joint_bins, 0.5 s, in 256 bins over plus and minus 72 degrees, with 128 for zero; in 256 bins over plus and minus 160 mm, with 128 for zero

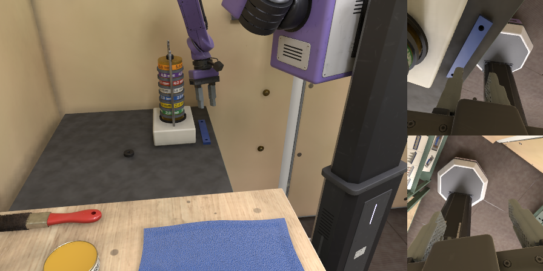R joints 155 31 56 136 -23 -74 77, 290 -80 1126, 0 0 -100, 34 -94 0, 94. L joints 124 20 17 113 -36 -44 49, 382 216 880, -24 2 -97, -6 -100 -1, 36. Torso joints 825. Base. Camera -528 729 1339, 76 -42 -49, -48 -88 -1

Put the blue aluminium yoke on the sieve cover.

128 128 128 128 128 128 128 255 118 126 129 120 124 120 115 97 128 128 128 128
